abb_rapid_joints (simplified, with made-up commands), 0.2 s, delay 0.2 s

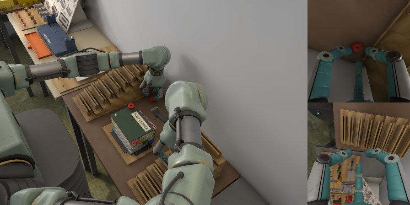R joints 134 50 -121 110 148 -103 106, 437 -282 235, 0 1 -100, 92 -40 0, 35, tips 0 -25 146, 22 13 146, -22 13 147. L joints 77 5 -61 45 98 -127 48, 656 112 43, 4 12 -99, -86 51 3, 36, tips 0 26 146, 23 -13 146, -22 -13 147. Torso joints 282. Base. Camera 137 -542 870, 43 53 -73, 81 -58 5
T_ROB_R: MoveAbsJ [133.5,50.1,-121.2,109.6,148.4,-103.0,106.4], v10, fine, tool0;
T_ROB_R: g_MoveTo 35.2;
T_ROB_R: Set_thumb [0.0,-25.2,146.1];
T_ROB_R: Set_index [22.2,12.9,146.4];
T_ROB_R: Set_middle [-22.2,13.2,146.6];
T_ROB_L: MoveAbsJ [76.8,4.7,-60.9,45.3,98.4,-126.9,47.5], v10, fine, tool0;
T_ROB_L: g_MoveTo 35.8;
T_ROB_L: Set_thumb [0.0,25.9,146.4];
T_ROB_L: Set_index [22.7,-13.1,146.5];
T_ROB_L: Set_middle [-22.1,-13.1,147.0];
Set_torso [281.6];
Set_base [0.0,0.0,0.0];

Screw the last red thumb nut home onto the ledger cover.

T_ROB_R: MoveAbsJ [133.4,50.1,-121.2,109.6,148.3,-102.9,106.4], v10, fine, tool0;
T_ROB_R: g_MoveTo 35.3;
T_ROB_R: Set_thumb [0.0,-24.7,146.2];
T_ROB_R: Set_index [21.8,13.2,146.5];
T_ROB_R: Set_middle [-21.6,12.8,146.5];
T_ROB_L: MoveAbsJ [76.4,4.4,-60.9,44.9,97.6,-126.0,46.9], v10, fine, tool0;
T_ROB_L: Set_index [22.8,-13.1,146.4];
T_ROB_L: Set_middle [-22.1,-13.2,146.9];
Set_base [-0.1,0.0,0.0];
